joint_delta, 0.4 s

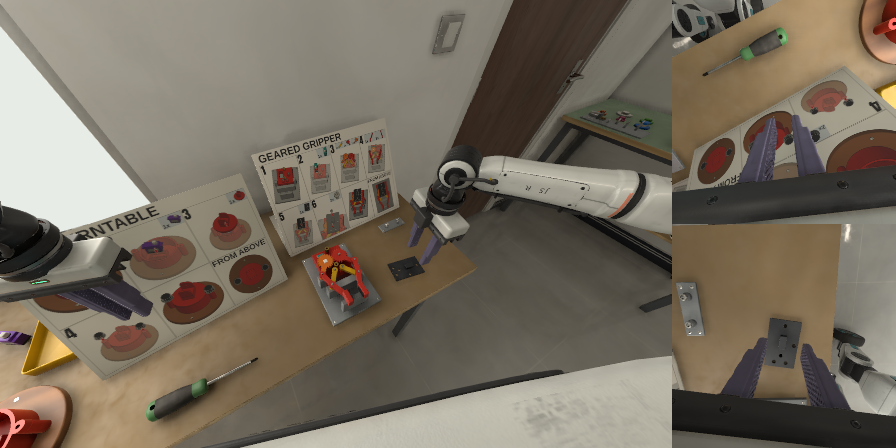R joints 76 58 -88 106 -100 82 -50, 439 -286 80, 0 0 -100, -99 -14 0, 47. L joints 71 74 -68 126 -92 96 53, 356 312 171, 0 -1 -100, -3 100 -1, 21. Torso joints 402. Base. Head -10 49. Camera 147 -14 568, 65 -12 -75, -17 -98 0

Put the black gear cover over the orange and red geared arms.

R488493495495489489504481 L501497499499499503502500 B500500500
